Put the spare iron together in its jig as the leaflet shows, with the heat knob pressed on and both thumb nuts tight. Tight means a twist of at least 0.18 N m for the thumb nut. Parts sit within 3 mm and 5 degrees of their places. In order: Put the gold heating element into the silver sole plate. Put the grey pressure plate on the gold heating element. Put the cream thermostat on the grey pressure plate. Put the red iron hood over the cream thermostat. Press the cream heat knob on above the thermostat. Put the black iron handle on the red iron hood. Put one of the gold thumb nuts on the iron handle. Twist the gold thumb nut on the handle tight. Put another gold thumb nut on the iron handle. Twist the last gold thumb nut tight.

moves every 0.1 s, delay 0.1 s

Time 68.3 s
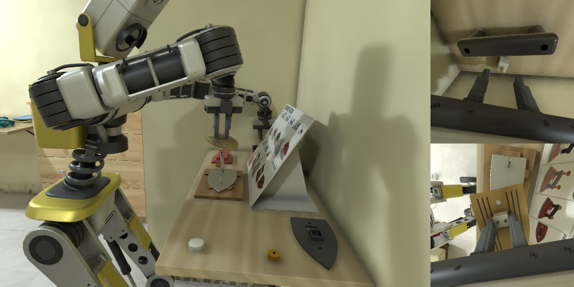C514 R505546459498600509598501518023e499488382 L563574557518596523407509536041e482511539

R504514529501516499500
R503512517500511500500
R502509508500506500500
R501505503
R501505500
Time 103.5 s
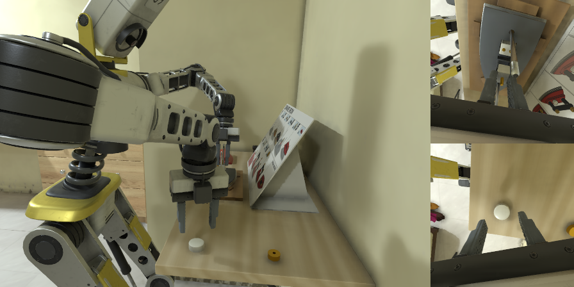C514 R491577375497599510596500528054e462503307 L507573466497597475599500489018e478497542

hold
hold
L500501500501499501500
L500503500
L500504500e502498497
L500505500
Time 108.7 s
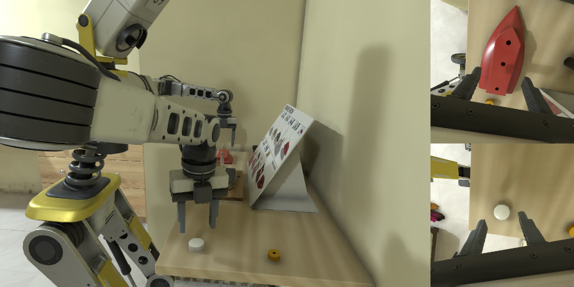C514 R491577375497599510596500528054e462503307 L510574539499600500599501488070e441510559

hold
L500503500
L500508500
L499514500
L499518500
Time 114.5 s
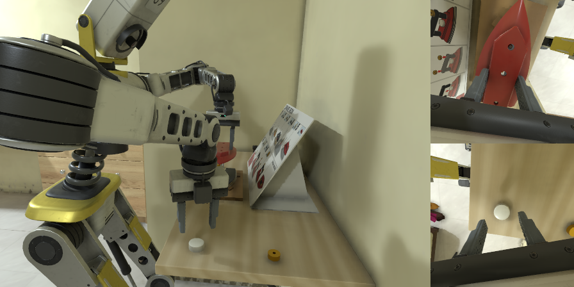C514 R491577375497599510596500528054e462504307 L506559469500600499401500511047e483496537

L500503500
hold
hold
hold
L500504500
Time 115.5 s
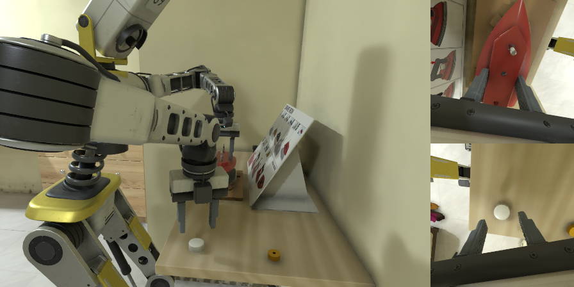C514 R491577375497599510596500528054e462504307 L507569469500600499401500511047e484500536

L500515500
L500511500
L500508500
L499508500
L500506501e501499498
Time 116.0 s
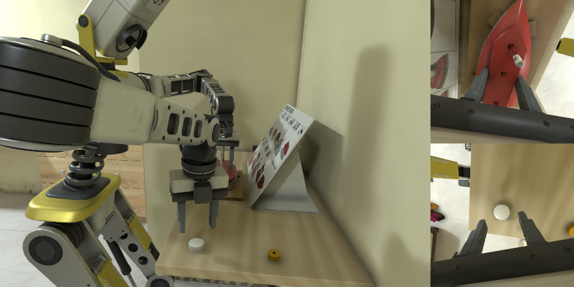C514 R491577375497599510596500528054e462504307 L507576469500600499401501511047e485503536

L500503501
L500501500
hold
hold
L500501500500500500514
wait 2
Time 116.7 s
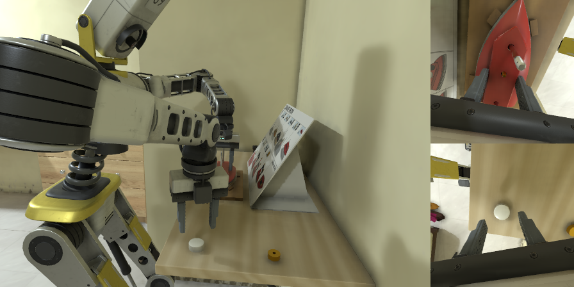C514 R491577375497599510596500528054e462504307 L507577469500600500401500511049e486503535

hold
R500502500500499500500 L500497500
R499506500 L500492500500499500500
R499511501 L501483501499497500500
R499517502 L502471504499494500500
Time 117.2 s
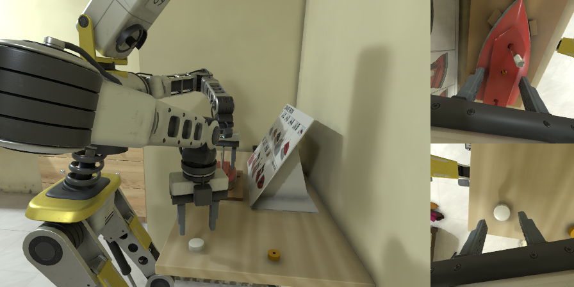C514 R491579375497599510596500529054e462504307 L507575469500600499400500509061e485503536

R499519502 L504464511500489500500
R499517501 L506464518499485500500
R500513501 L509467524499482500500
R500508501 L512471530499481501500
R500505501 L515476534499482500500e478496516
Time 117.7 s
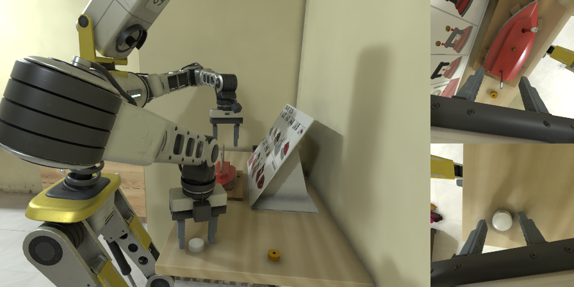C514 R490587376497599510596500529054e465507309 L510557478501600498401501483061e477497542

L517481537499482500500e479498515
L519485538500481500500
L521488537500481500500
L522492536499482499500
L524496536499482499500
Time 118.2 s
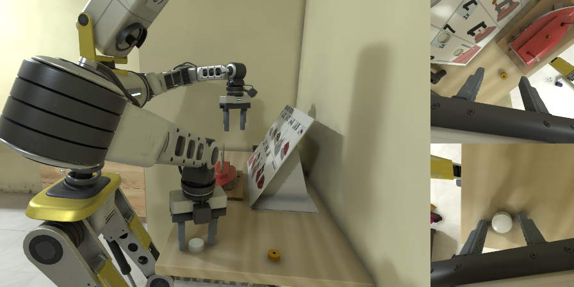C514 R490588376497599510596500529054e466507309 L520547499502600496414500449061e466497549

L526499537500481499500
L527501536500481499500
L528503535500481499500
L530505534500481499500
L530508532500482499500e510498494
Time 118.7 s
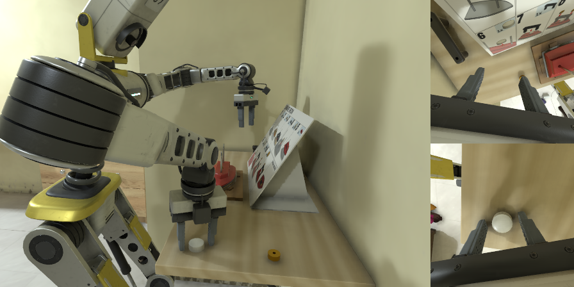C514 R490588376497599510596500529054e466507309 L534547520505600496438500422061e465499550

L530512531500482498500e512498492
Re500499500 L531515530500481498500
L532517528500481498500
L530521524500482498500
L527526521500482499500
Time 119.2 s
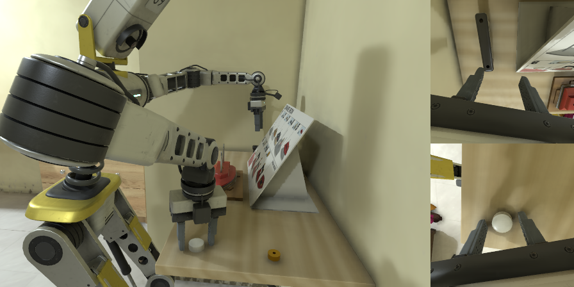C514 R490588376497599510596500529054e466507309 L550555537508600497470500405061e473500546

L523527516500484499500
L518525509501487498500
L511520504501490498500
L505512502500494499500
L502506500500497500500
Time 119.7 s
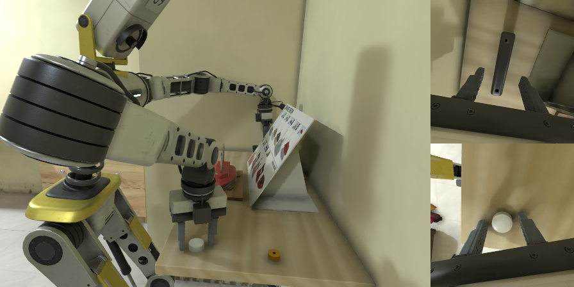C514 R490588376497599510596500529054e466507309 L560568544510599500495500400061e482505539

hold
hold
L500500500
hold
R500500500500500500460
R500500500500500500460
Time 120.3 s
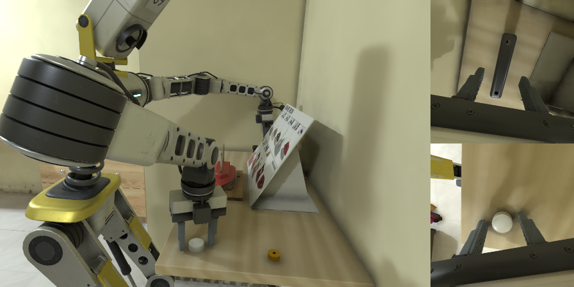C514 R490588376497599510596500529054e466507309 L560569544510599500496501400061e483506538

R500500500500500500460
R500500500500500500490
R500497500500500500490
R500492499500500500490
R501484502
R502474509
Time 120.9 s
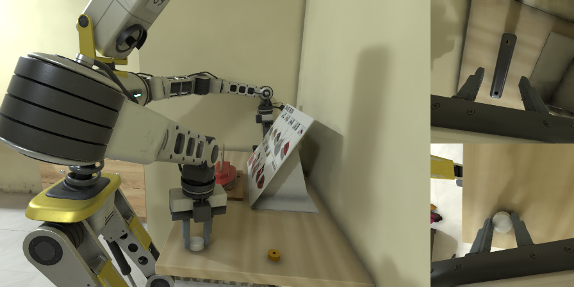C514 R490587376497599510596500529033e465507309 L560569544510599500496500400061e483506538

R505468518
R508466529
R511469538e534478526
R513473544e538477534
R513477548e537481539
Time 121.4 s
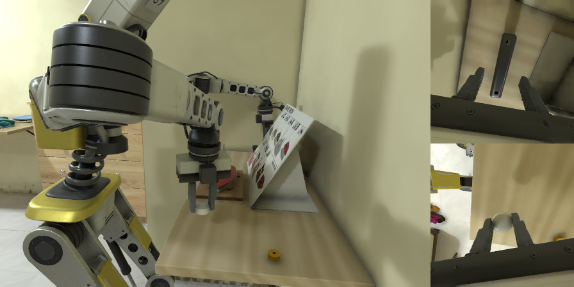C514 R493570388497600510596500529033e475498316 L560569544510599500496501400061e483506538

R512479549e534484542
R511481550501499500500e530486543
R510484550
R511485550
R512486550500499499500
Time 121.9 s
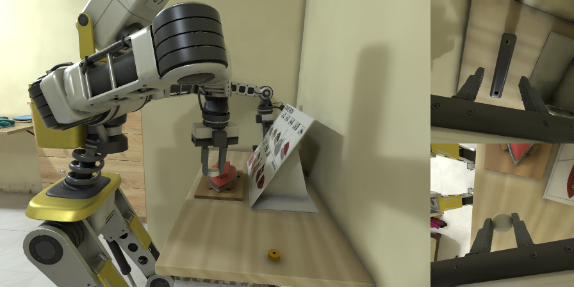C514 R499559416497599510595501530033e492489341 L560569544510599500496501400061e483506538

R511486549
R510487550501499500500
R509489550501499500500e507496547
R509492550
R508499547500499499500
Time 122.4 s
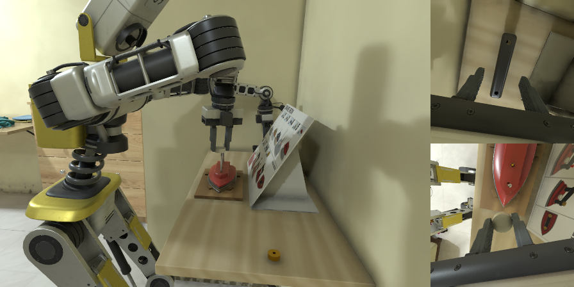C514 R504551444496599510595501531033e499486368 L560569544510599500496501400061e483506538

R506510544
R505522535
R503533521
R502536510501499499500
R500531504
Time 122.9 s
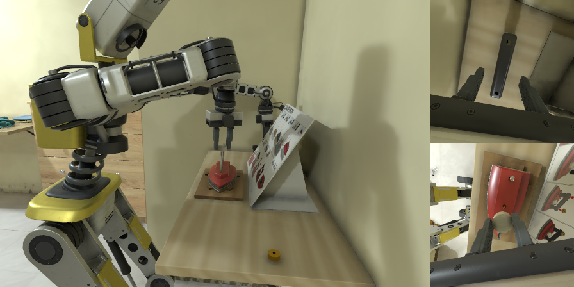C514 R506559465497600509595500532033e499493390 L560569544510599500496500400061e483506538

R500522501
R500513499
R500506499
hold
hold
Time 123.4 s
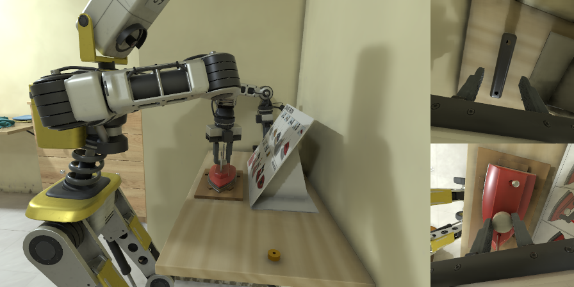C514 R506570466497599510594499533033e500498391 L560569544510599500496500400061e483506538

hold
R501502500500500501500
R501504500
R500505500
R500505500
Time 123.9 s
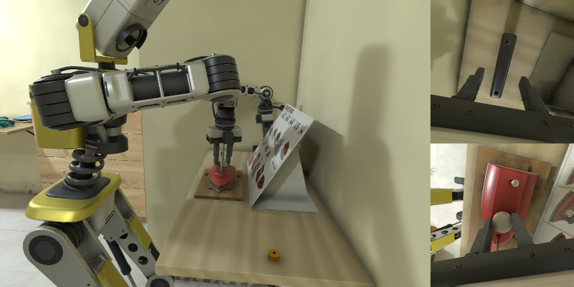C514 R506571466496599510594500533033e500499391 L560569544510599500496500400061e483506538

R500505500
R500504500
R500504500
hold
hold
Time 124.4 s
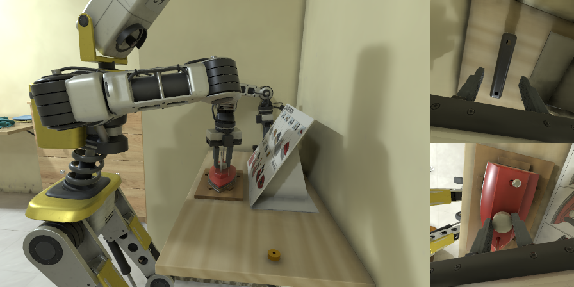C514 R506573466496599510594500533033e501501391 L560569544510599500496500400061e483506538

R500502500
R501504500
R501504500
R501505499
hold
hold
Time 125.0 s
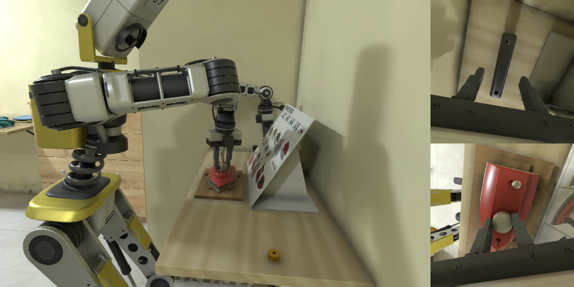C514 R506574467496599510594500533033e501501392 L560569544510599500496501400061e483506538

hold
R501503499
R501500499
R500497499
R500494499
R500493499
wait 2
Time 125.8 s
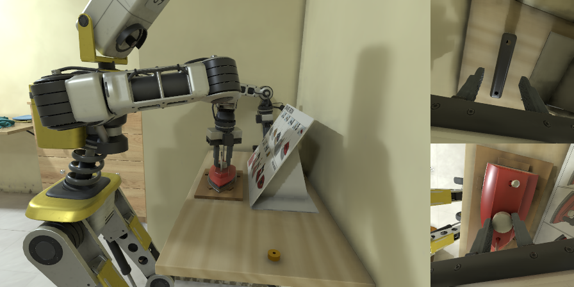C514 R506572466496599510594500533033e501500391 L560569544510599500496500400061e483506538

hold
R500501500
R500504499
R500505499
R500504499
R500503499
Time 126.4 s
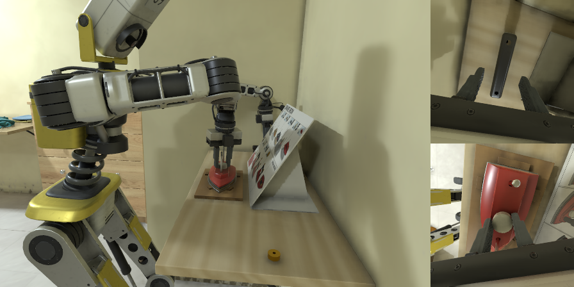C514 R506573466496599510594500533033e501501391 L560569544510599500496500400061e483506538

hold
hold
R500501500499500500515 L500500500500500500485
hold
R500500500
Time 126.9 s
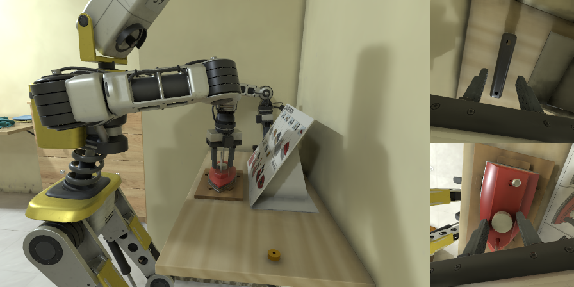C514 R507574466496599510594500533048e501501391 L560569544510599500496500400046e483506538

hold
R500499500
R500495500 L501504500
R499488500500501500500 L501509501
R498476498499502500500 L502515501
R498466495499503500500 L502518500500500499500
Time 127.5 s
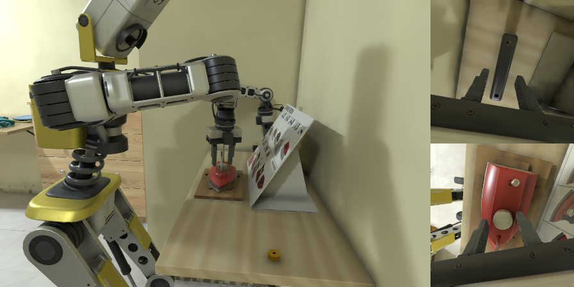C514 R506570466496599509595501532048e500500391 L560572544510599500496500400046e483507538

R497460487498504500500e496472487 L502517499
R497460476497505499500 L501514500
R496469464497506499500 L501510499
R497481454497506500500 L501506500
R499493449497506500500
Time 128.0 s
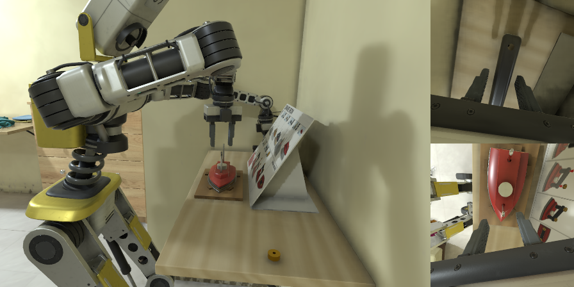C514 R505551453499600505597500523048e499486381 L561579544511599500496500400046e485510537

R502503447497506500500
R506509447497506500500
R509511448497506500500e491501459
R512513450497505500500e489503463
R514514451497505500500e489506465 L500500500
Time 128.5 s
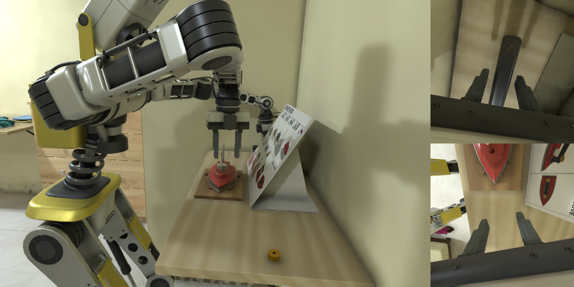C514 R509554424500600501599500512048e496484356 L561580544511599500496500400046e485511537

R515516451496506500500
R516518452496506500500
R518519453497506500500 L500501500
R519519454497506500500
R519519454497506500500
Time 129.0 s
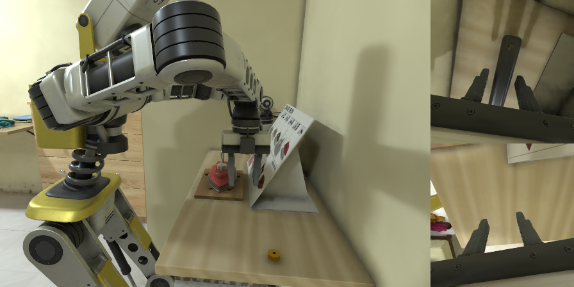C514 R519563397500600495600500500048e491489338 L561580544511599500496500400046e485511537

R518518454497505500500
R517518456497505500500e491508485
R516518460497505500500e493507489
R513516468498503500500e495508492
R510513476
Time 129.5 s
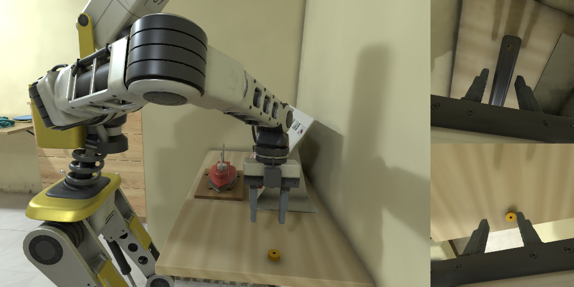C514 R529573374499600490600500491048e485495328 L561580544511599500496500400046e485511537

R507508485499501500500
R503505493
R501502498
hold
hold
R500500500 L500500500500500500460
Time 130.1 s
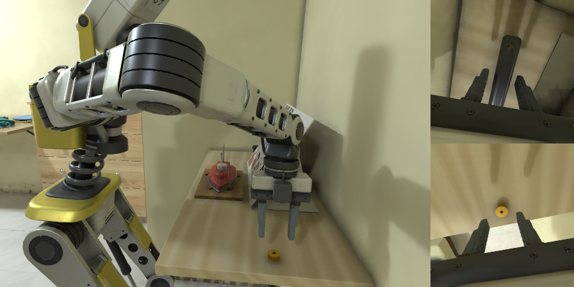C514 R532577368498599489599501490048e485498326 L561580544511599500496500400046e485511537

L500500500500500500460
L500500500500500500469
hold
L500497500
L499491500
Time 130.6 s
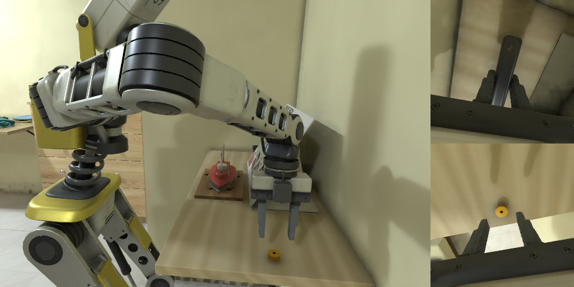C514 R532577368498599489599500490048e485498326 L561580544511599500496500400026e485511537

L497479499
L493464498
L488453496
L482447494
L476448489499503501500
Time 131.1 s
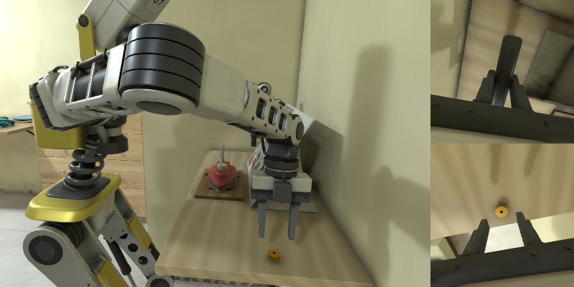C514 R532577368498599489599501490048e485498326 L557562542511599500496501400026e480504541

L470451482499508501500
L465456476500515501500e474485515
L462461472500523501500
L461469467500529501500
L461477462500532501500
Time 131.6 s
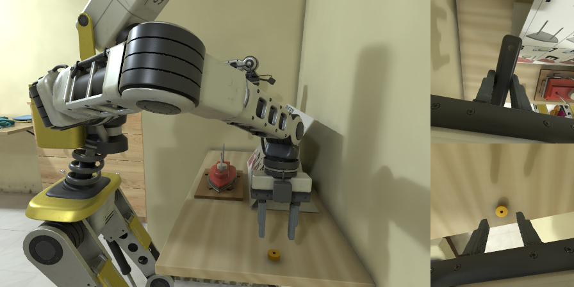C514 R532577368498599489599501490048e485497326 L539537530511599497469501405026e466496549

L462483457499532501500
L463489453499532501500
L465496450499532501500
L468502447499532501500e505493496
L471507445500533501500
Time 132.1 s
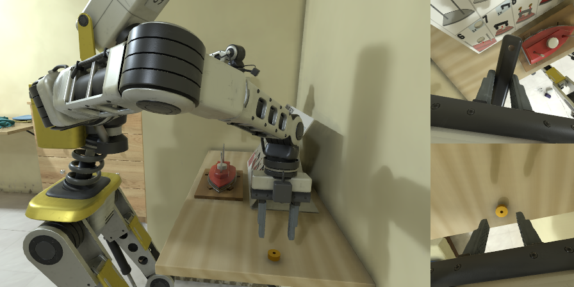C514 R532577368498599489599501490048e485497326 L520531505507599492420501440026e461495552

L474512444500533501500
L477517446499531501500
L481520450499529501500
L486520458499525500500e523496482
L491519469499520500500e519497484
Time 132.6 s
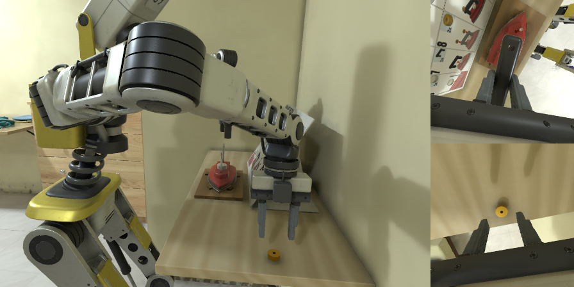C514 R532577368498599489599500490048e485497326 L508539476501600490400501493026e471492545

L495515480499513501500
L499510490499507501500
L500506496
hold
hold
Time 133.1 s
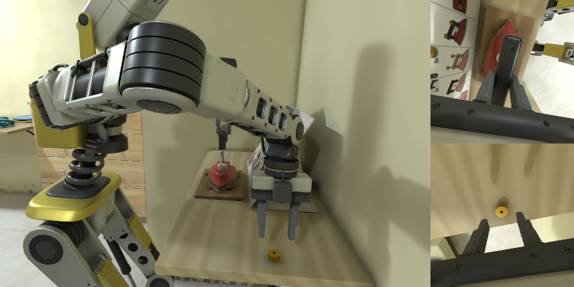C514 R532577368498599489599500490048e485497326 L507545469499599489401500510026e478492540

hold
L500501500501501500500
L500502500502501499500
L500503500502501499500
L499504500502500500500
L499505500501500500500
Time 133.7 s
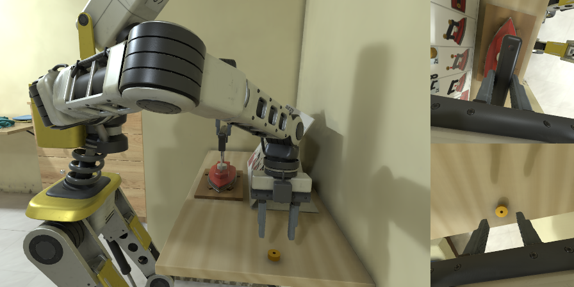C514 R532577368498599489599500490048e485497326 L507547468500600492401500512026e479492539

L500505499
L500505500
L500503500
hold
L500500500
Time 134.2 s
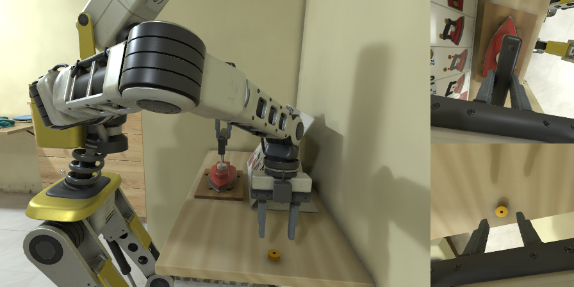C514 R532577368498599489599500490048e485497326 L507549468500600492401500512026e479492539

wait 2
L500503500
L500507500
L500512500
L500516501
L500519501
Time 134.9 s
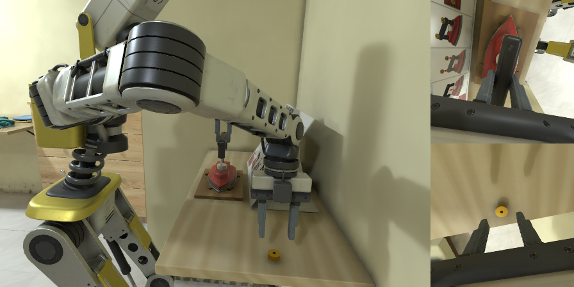C514 R532577368498599489599500490048e485497326 L507553468500600492401500512026e480494539

L500520500
L500519500
L500517501
L500514501
L500511501e501501498
